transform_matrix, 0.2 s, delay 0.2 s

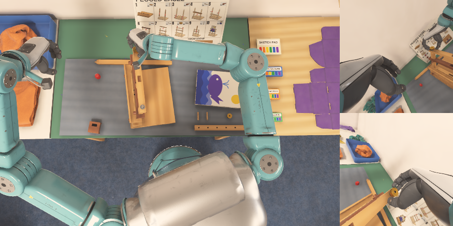R 595 -22 332, 5 19 -98, 99 12 7, 30, tips 14 24 124, 24 69 125, 6 70 125. L 560 223 508, 0 0 -100, -91 42 0, 33, tips 15 -23 125, 24 -70 125, 7 -71 126. Base. Camera 188 13 1154, 16 -7 -98, -38 -93 0
right matrix: -0.133 0.990 0.048 0.595 0.973 0.121 0.194 -0.022 0.187 0.072 -0.980 0.332; gripper: 0.030; thumb: 0.014 0.024 0.124; index: 0.024 0.069 0.125; middle: 0.006 0.070 0.125
left matrix: -0.424 -0.906 0.001 0.560 -0.906 0.424 0.001 0.223 -0.002 0.000 -1.000 0.508; gripper: 0.033; thumb: 0.015 -0.023 0.125; index: 0.024 -0.070 0.125; middle: 0.007 -0.071 0.126
base: 0.000 0.000 0.000

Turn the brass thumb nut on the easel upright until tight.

right matrix: -0.807 0.588 0.053 0.597 0.585 0.786 0.201 -0.023 0.077 0.194 -0.978 0.333; gripper: 0.031; thumb: 0.015 0.023 0.124; middle: 0.006 0.070 0.126
left matrix: -0.424 -0.906 0.001 0.560 -0.906 0.424 0.002 0.223 -0.002 0.000 -1.000 0.508; thumb: 0.016 -0.023 0.125; index: 0.024 -0.071 0.125
